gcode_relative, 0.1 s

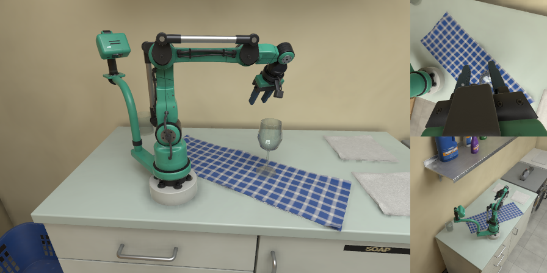R 283 -76 249, 19 53 -83, 94 -33 0, 34. Camera -315 -536 484, 57 69 -44, 77 -64 -2

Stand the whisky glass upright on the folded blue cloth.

G91 G1 X2.1 Y22.9 Z-1.4 A-0.4 B0.0 C2.7 S33.8
